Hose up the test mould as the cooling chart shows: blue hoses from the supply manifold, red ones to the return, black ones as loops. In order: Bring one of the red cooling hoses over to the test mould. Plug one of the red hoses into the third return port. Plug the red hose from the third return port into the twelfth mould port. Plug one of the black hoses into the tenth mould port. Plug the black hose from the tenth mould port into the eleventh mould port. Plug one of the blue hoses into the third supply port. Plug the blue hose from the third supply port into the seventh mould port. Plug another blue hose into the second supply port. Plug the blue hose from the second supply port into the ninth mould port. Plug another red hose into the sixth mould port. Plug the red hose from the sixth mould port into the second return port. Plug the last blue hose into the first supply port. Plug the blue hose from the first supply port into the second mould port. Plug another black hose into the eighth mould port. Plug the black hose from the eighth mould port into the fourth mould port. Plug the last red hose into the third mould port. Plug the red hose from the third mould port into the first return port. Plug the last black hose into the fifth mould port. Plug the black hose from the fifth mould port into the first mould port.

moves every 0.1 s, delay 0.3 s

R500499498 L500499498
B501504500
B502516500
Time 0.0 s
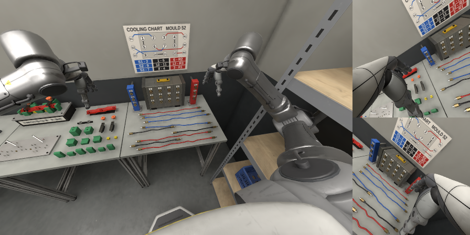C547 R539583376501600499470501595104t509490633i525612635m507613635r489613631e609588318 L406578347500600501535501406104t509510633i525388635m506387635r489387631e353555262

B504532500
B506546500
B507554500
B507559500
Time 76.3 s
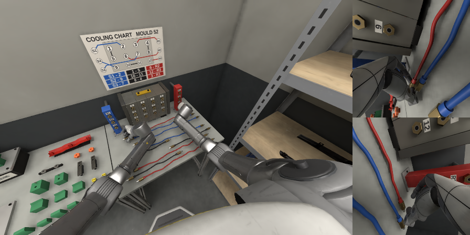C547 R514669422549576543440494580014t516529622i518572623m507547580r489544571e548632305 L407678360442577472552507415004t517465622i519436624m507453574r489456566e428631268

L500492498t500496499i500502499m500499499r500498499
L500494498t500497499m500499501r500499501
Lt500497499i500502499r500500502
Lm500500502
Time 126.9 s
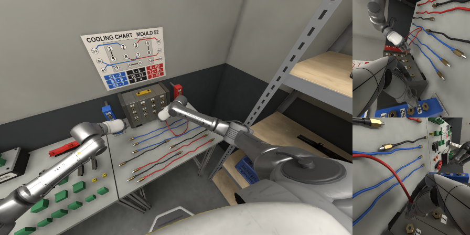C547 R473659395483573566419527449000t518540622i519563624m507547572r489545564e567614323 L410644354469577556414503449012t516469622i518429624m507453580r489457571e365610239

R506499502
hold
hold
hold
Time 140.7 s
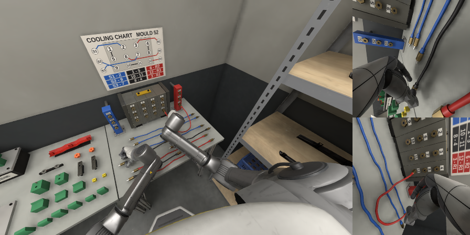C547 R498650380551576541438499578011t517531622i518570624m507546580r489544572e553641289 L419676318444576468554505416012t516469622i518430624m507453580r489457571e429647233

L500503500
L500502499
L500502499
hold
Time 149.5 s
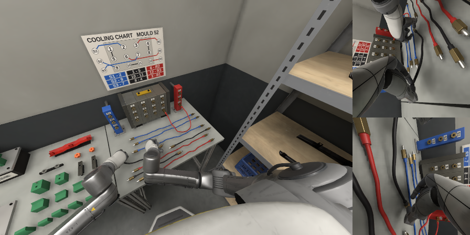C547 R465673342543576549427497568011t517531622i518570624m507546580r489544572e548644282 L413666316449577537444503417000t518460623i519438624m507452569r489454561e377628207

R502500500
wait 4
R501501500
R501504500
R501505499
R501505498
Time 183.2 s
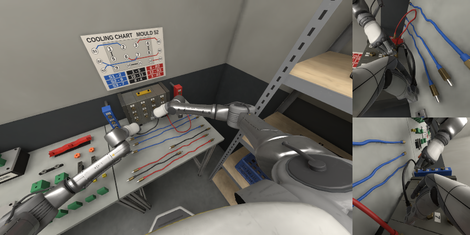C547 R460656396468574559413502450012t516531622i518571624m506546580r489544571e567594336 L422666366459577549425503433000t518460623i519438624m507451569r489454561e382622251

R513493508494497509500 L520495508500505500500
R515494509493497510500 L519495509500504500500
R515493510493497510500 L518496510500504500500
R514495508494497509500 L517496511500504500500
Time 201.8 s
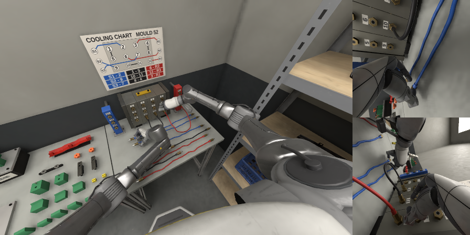C547 R470648403444572541421470446012t516531622i518571624m506546580r489544571e569598333 L432676352443577471551505414010t517468622i518430624m507453580r489457572e432632267

L499503498
L500502498
L500502498
L500502498
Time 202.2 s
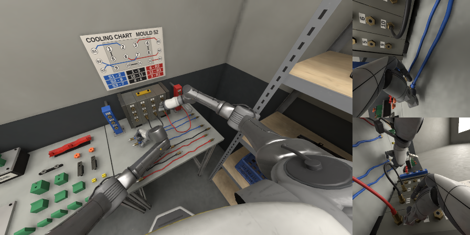C547 R470648403444572541421470446012t516531622i518571624m506546580r489544571e569598333 L432678351443577471551505414010t517468622i518430624m507453580r489457572e432632266

L499502499
L499499499
hold
hold
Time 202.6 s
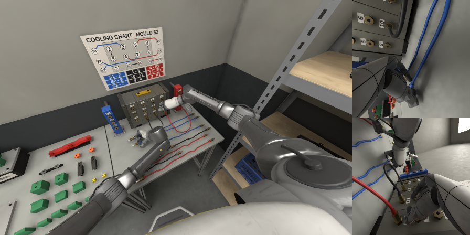C547 R470648403444572542421470446012t516531622i518571624m506546580r489544571e569598333 L432679351443577471551505414010t517468622i518430623m507453580r489457572e432633266

hold
hold
hold
Lt501497500i500502500
Lt501495500i500505500
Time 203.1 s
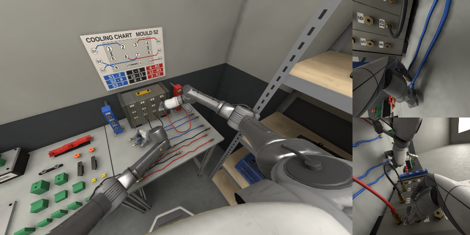C547 R470648403444572541421470446012t516531622i518571624m506546580r489544571e569598333 L432679351443577471551505414011t516469622i518430624m507453580r489457572e432633266

Lt501495500
Lt501495500i501505500
Lt501495500i501505500
Lt501495500i501505500
Lt500499500i500501500
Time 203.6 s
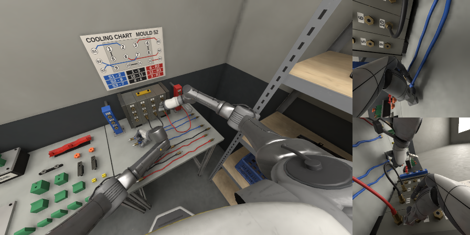C547 R470648403444572542421470446012t516531622i518571624m506546580r489544571e569598333 L432679351443577471551505414004t517464622i518434624m507453580r489457572e432633266

Lt500495498i500504498m500500499r500500499
Lt501491496i501508496m500500497r500500497
Lt501488495i502511494m500500496
Lt501488495r500500497
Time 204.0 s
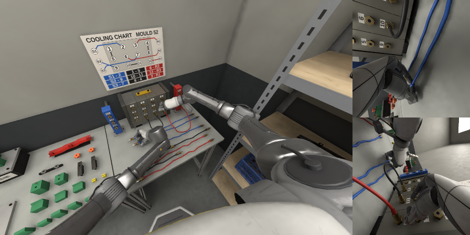C547 R470648403444572541421470446012t516531622i518571624m506546580r489544571e569598333 L432679351443577471551505414001t517462623i519436624m507453580r489457571e432632266

Lt501488496m500500497r500500497
Lt501488496i502511495m500500497r500500497
Lt501488496m500500497r500500497
Lt501488495m500500497r500499497
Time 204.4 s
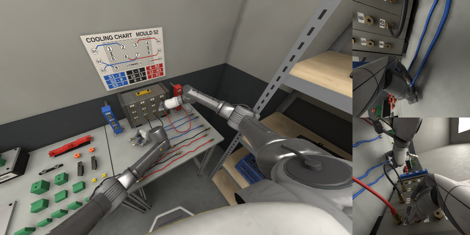C547 R470648403444572541421470446012t516531622i518571624m506546580r489544571e569598333 L432679351443577471551505414001t518462623i519437624m507453576r489457568e432633266

Lt501493497i501507497m500500499r500500499
Lt500499500i500501500m500500501r500500501
Lt500501500i500499500m500500502r500501502
hold
Lt500502500i500498500r500500501
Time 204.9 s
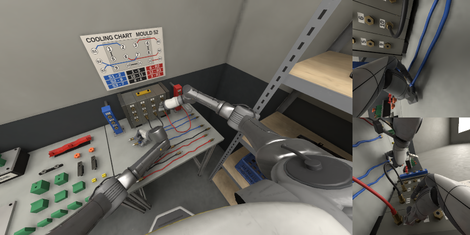C547 R470648403444572542421470446012t516531622i518571624m506546580r489544571e569598333 L432679351443577471551505414001t518462623i519437624m507453572r489456564e432633266

hold
Lt499503500i499497500
hold
Lt500503500i500497500
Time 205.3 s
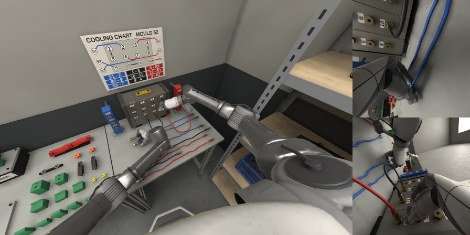C547 R470648403444572541421470446012t516531622i518571624m506546580r489544571e569598333 L432679351443577471551505414002t517463623i519436623m507453574r489457566e432633266

L500499499i501500500
Li500501500
L501499500t500498500m500500506r500500505
Lt501494498i500504498m500500504r500500503
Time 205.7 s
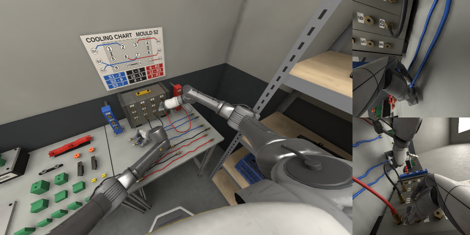C547 R470648403444572541421470446012t516531622i518571624m506546580r489544571e569598333 L432679351443577471551505414007t517466622i519433623m507453574r489457566e432633266

Lt501491497i501507497m500500499r500499499
Lt500501500i500500501m500500502r500500502
Li499497502
Lt499505502i499496502m500500502
Lt500502501m499499501
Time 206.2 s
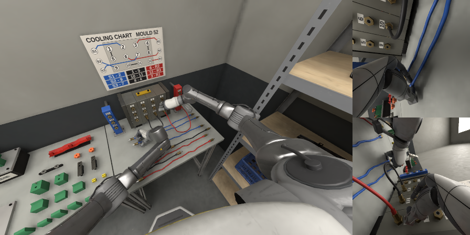C547 R470648403444572541421470446012t516531622i518571624m506546580r489544571e569598333 L432679352443577471551505414000t518461621i519437622m507453577r489456569e433632266

Lt500497500i500503500
Lt501495500i501505500
Lt501495500i501506500
Lt501495500i501506500m500500501
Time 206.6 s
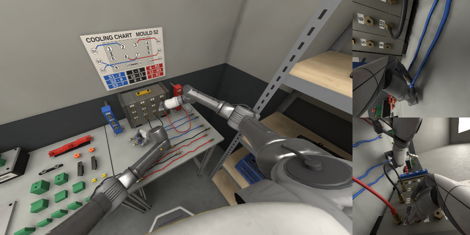C547 R470648403444572541421470446012t516531622i518571624m506546580r489544571e569598333 L432679352443577471551505414006t517465622i518433624m507453579r489457571e433632266

Lt500499500i500502499
Lt500496498i500505497m500500499r500500499
Lt501492496i502509495m500500497r500500497
Lt501492497i502508496m500500496
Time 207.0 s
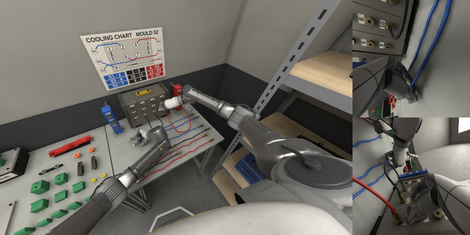C547 R470648403444572542421470446012t516531622i518571624m506546580r489544571e569598333 L432679352443577471551505414000t518461623i519437625m506453580r489457571e433632267

Lt500495499i501505498m500500497r500500497
L500499499t500494498i500506497m500500497r500500497
Lt500496499i500505498m500500497r500500497
L499497499m500500497r500500497
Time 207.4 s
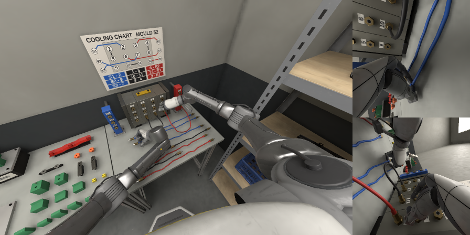C547 R470648403444572541421470446012t516531622i518571624m506546580r489544571e569598333 L432679352443577471551505414000t518460622i520438624m507453577r489457569e433632266

L498493498t500495498m500500497r500499497
L496488497500501500500m500500497
L493486495
L489485493499501501500m500499498r500499498
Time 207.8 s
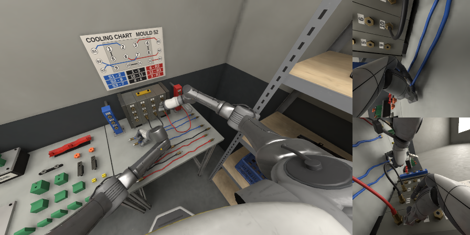C547 R470648403444572541421470446012t516531622i518571624m506546580r489544571e569598333 L432679352443577471551505414000t518460622i519438624m507453573r489457565e433632266

L485487492
L483489491499501501500
L480491489498502502500
L480491488
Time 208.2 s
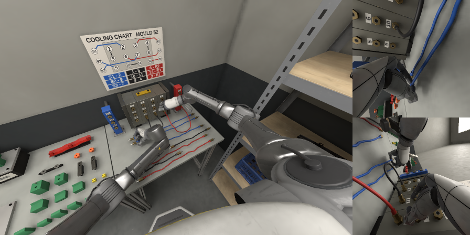C547 R470648403444572541421470446012t516531622i518571624m506546580r489544571e569598333 L430674350442576471550505414000t518460622i519438624m507453570r489456563e429633265

L478492488498501501500
L478493488498502501500
L478493488499502502500
R497498497 L479492488499502502500
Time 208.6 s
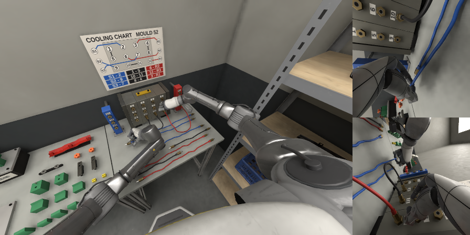C547 R470648403444572541421470446012t516531622i518571624m506546580r489544571e569598333 L422670347440575471548504412000t518460622i519438624m507452570r489455562e423635261

R491498493501501499500 L480491487498501502500e481499493
R484497489501501498500 L481490487498502502500
R477496485501501497500 L481490488499502502500
R472496482501502497500 L481489489499502502500
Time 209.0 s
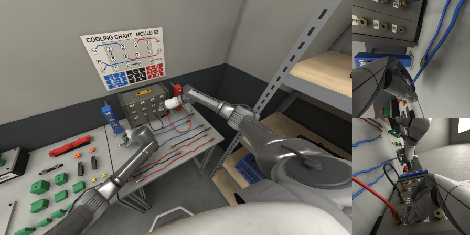C547 R470648403444572541421470446012t516531622i518571624m506546580r489544571e569598333 L414667342438573471545504411000t518460622i519438624m507452570r489455562e416636256

R470496481502502497500 L480488490499502503500
R471496482502502497500e490491507 L480487491499502503500
R472496483502503497500 L481487492499503503500
R476496484501506496500 L482486491499503503500
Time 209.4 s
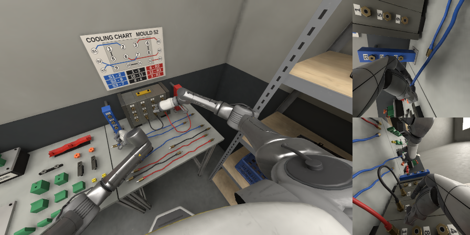C547 R462647398447573543419473447012t516531622i518571624m506546580r489544571e569597334 L406663338435571472543503410000t518460622i519438624m507452570r489455562e408636252

R481497484501509497500 L482486490499502503500
R485497484501512497500 L482486489499502503500
R487498482501514498500 L482486489499503503500
R487498483501516499500 L482486489499503503500e481493493
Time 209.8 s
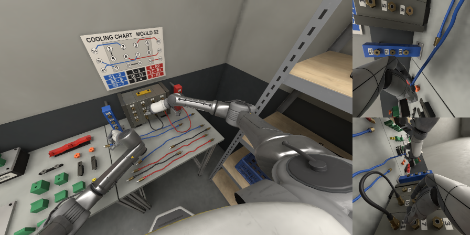C547 R451646392454575547416479451012t516531622i518571624m506546580r489544571e566592337 L398657334431568474539503408000t518460622i519438624m507452570r489455562e401635249

R489500485502517498500 L482486490499502502500
R491500487502518498500 L482486490499502502500
R492500487502519498500 L482486490499503503500
R492500487502519497500 L482485490499503503500
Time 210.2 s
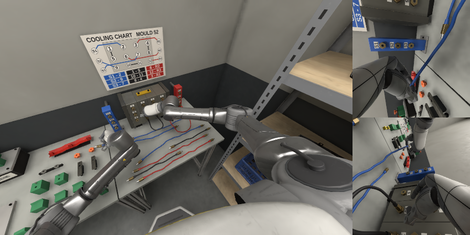C547 R445646386466576555407482467012t516531622i518571624m506547580r489544571e564600333 L390652330428565476535504406000t518460622i519438624m507452570r489455562e394633244

R493501488501518497500 L483484491499503502500
R494501488501518497500 L483484492499503502500
R496502487501518497500 L483483492499503503500
R498503486501518497500 L484483491499503503500
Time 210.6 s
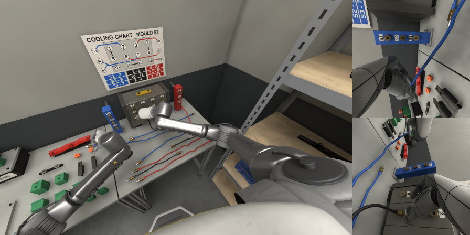C547 R442646381483576562401486491012t516531622i518571624m506547580r489544571e555618322 L383646327425562478531504405000t518460622i519438624m507452570r489455562e387631240

R501505487500519498500e475514480 L485483491500503502500
R503505487500519498500e480508487 L486482492500503502500
R503505488500518498500e483502494 L486481492500503502500
R504505488500518497500e484499499 L486481492499503502500
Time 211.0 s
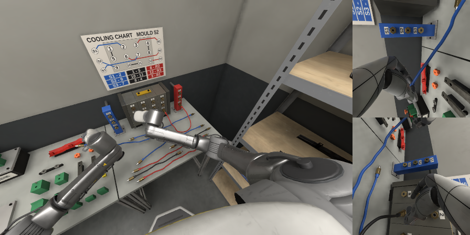C547 R440646376501576565402489515012t516531622i518571624m506547580r489544571e544627312 L376640324422559480527503404000t518460622i519438624m507452570r489455562e381628236

R504505488499518498500e482499498 L485482492499503502500e482486491
R504505488499518498500 L485481493500503503500
R503505488499518498500 L485481492500504503500
R504506488500518498500 L487482492499504502500
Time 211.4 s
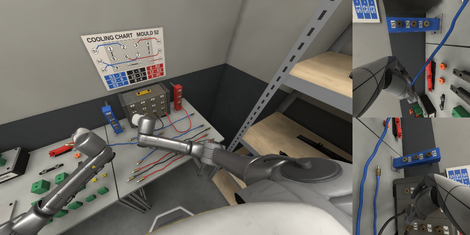C547 R441648372519576562408491539012t516531622i518571624m506547580r489544571e537629309 L369633321420557484522503402000t518460622i519438624m507452570r489455562e375624232

R504508489500518498500 L489484493
R505513489499517498500 L492487495500502501500
R506518490498517498500 L494490496500502502500
R506521490499517498500e481499491 L496493497
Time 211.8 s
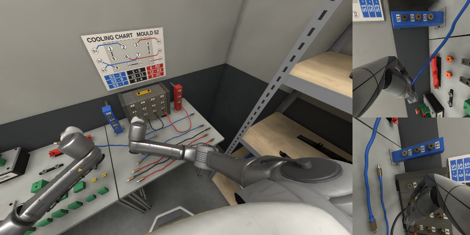C547 R442650367535576554421493561012t516531622i518571624m506547580r489544571e529631304 L363626318417554488517503401000t518460622i519438624m507452570r489455562e368618227

R505520491499515499500e486496499 L499496498
R505516493499512499500e490494504
R505512495499508499500
R504508497500505499500e494495503
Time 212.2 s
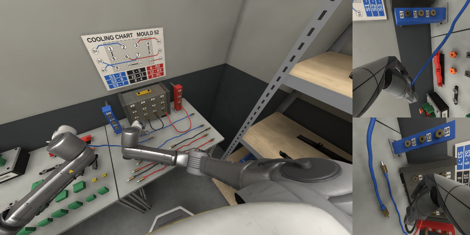C547 R444657363549576543438495578012t516531622i518571624m506547580r489544571e521631299 L359622317416553490514503401000t518460622i519438624m507452570r489455562e365616225

R502504497500503500500
hold
hold
hold
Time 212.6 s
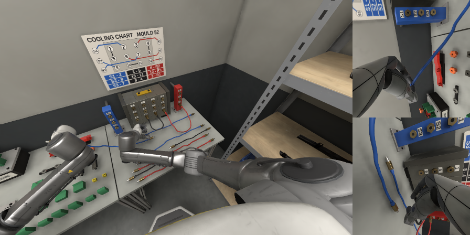C547 R446663361555576536448497586012t516531622i518571624m506547580r489544571e518630299 L359621317416553489514503401000t518460622i519438624m507452570r489455562e365616225

hold
R502499500
R502499501 L503498500
hold
R502499500
hold
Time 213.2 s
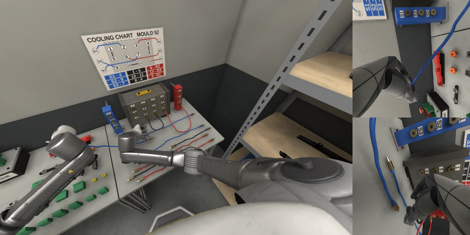C547 R446664361555576535450497586012t516531622i518571624m506547580r489544571e518630299 L359622317416553489514503401000t518460622i519438624m507452570r489455562e366616225

hold
R501502499
R501506498
R501510496
R501513495500499500500
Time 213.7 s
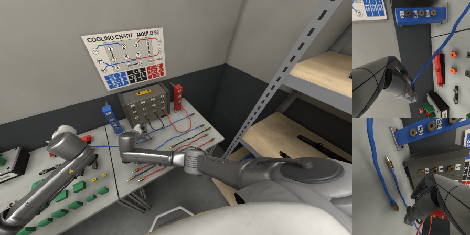C547 R446664361555576535450497586012t516531622i518571624m506547580r489544571e518630300 L360622317416553489514503401000t518460622i519438624m507452570r489455562e366616225

R502514496
R502513497
R501511497500499501500e500500502
R500510497
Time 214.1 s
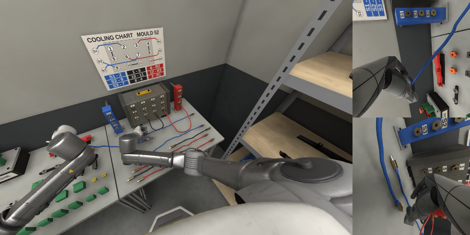C547 R446668360555576535449497586012t516531622i518571624m506547580r489544571e518631298 L360622317416553489514503401000t518460622i519438624m507452570r489455562e366616225

R501508498e501497506
R502505499
R502502500
hold
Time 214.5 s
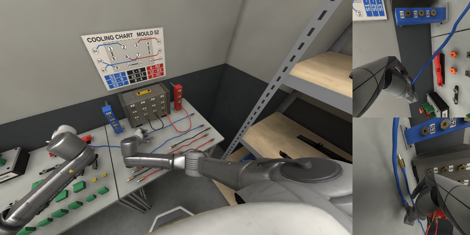C547 R446673359555576536448497586012t516531622i518571624m506547580r489544571e519631298 L360621317416553489514503401000t518460622i519438624m507452570r489455562e366616225

hold
hold
R501500499
R501502499
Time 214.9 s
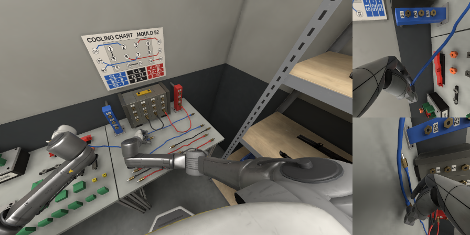C547 R446675359554576536448497586012t516531622i518571624m506547580r489544571e519631299 L360621317416553489514503401000t518460622i519438624m507452570r489455562e366616226

R501504499
R500504500
R500503500
R501502499
R502502499
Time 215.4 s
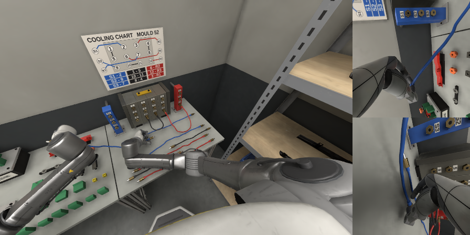C547 R446676359554576536448497586012t516531622i518571624m506547580r489544571e519631299 L359621317416553489514503401000t518460622i519438624m507452570r489455562e366616225

R502502499
R501502499e498497503
R501499499
Re498500499
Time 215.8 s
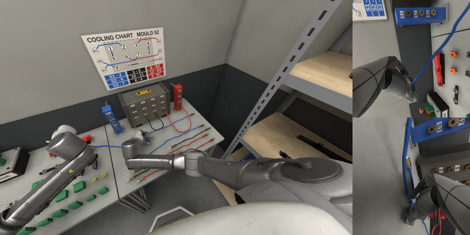C547 R446677359554576536448497586012t516531622i518571624m506547580r489544571e519631298 L360621317416553489514503401000t518460622i519438624m507452570r489455562e366616225

hold
hold
hold
hold
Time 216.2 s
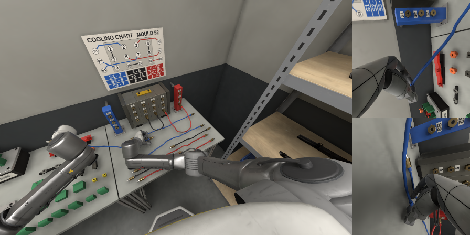C547 R446678359554576536448497586012t516531622i518571624m506547580r489544571e519631298 L359622317416553489514503401000t518460622i519438624m507452570r489455562e366616225

R501499501t500501500i500498500
R501499502t501505500i501495500
hold
Rt501505500i501495500
Rt501505500i500495500
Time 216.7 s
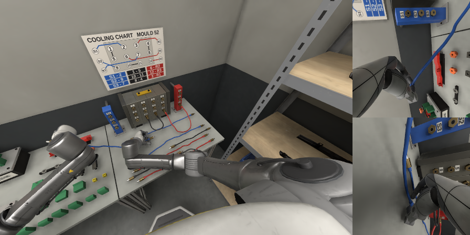C547 R446678359554576536448497586011t517532622i518570624m506547580r489544571e519631298 L359621317416553489514503401000t518460622i519438624m507452570r489455562e366616226

Rt501505500i500495500
Rt501505500i500495500
Rt501505500i501494500
Rt500502499i501497498
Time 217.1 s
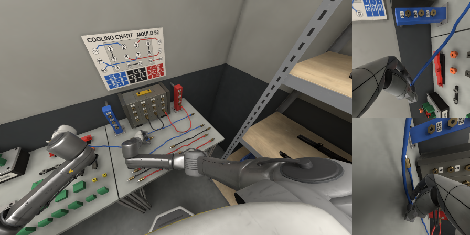C547 R446677359554576536448497586001t518538622i519565624m506547580r489544571e519631298 L360621317416553489514503401000t518460622i519438624m507452570r489455562e366616226

Rt500506497i501493496m500501498r500500498
Rt501510496i502489494m500500496r500500497
Rt501511496i502489495r500500497
Rt501511496m500500497r500500497
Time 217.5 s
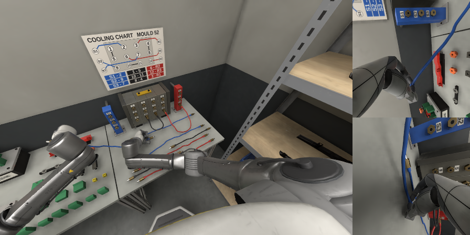C547 R446677359554576536448497586000t518540623i519563624m506547580r489544571e519631299 L359621317416553489514503401000t518460622i519438624m507452570r489455562e366616226

Rt501511496m500500497r500500497
Rt501511496m500500497r500500497
Rt501511496m500500497r500500497
Rt501511496m500500497r500501497
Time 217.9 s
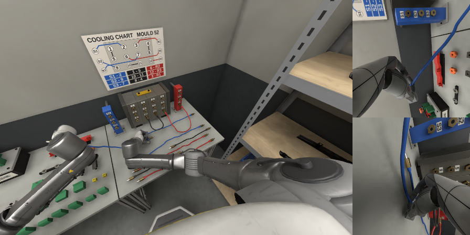C547 R446677359554576536448497586000t518541622i519562623m507547575r489544567e519631299 L359621317416553489514503401000t518460622i519438624m507452570r489455562e366616226

hold
Rt501511496m500500497r500501497
R501498499 L502499500
R500494499 L504501501500502499500
R500488499t501509497i501491496m500501499r500501499 L508504503500505499500
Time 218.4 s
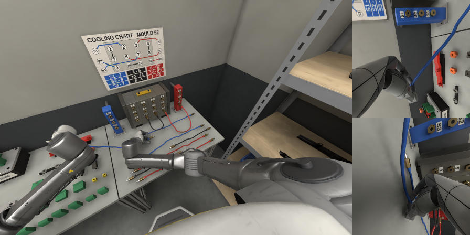C547 R446677359554576536448497586000t518541622i519562623m507547571r489545563e519631299 L359621317416553489514503401000t518460622i519438624m507452570r489455562e366616226

R499482499500498500500t501506498i501494498 L511506505500507498500
R497477499500496500500t500505498i500495498m500501499 L514508508500509497500
R496475499500493500500m500501500 L515509509500510497500
R496475500500491500500m500500501r500500501 L515510509500510497500r500499500
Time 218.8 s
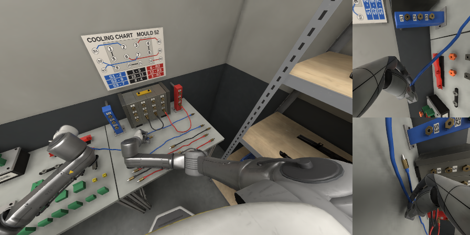C547 R445674359554576536448497585000t518541622i519563624m507548569r489546561e519630299 L361623318416554493510503401000t518460622i519438624m507452570r489455562e366616225

R496476501500489500500i501494498 L515510508500510497500t500493498i501507497m500500499
R497477502500488500500 L515510508500510497500t501492498r500499499
R497479501501488501500t500506498 L514511508500510497500t500493498
R497482501501488501500t501507497i502493496 L514511508500510497500t500494498i501506498
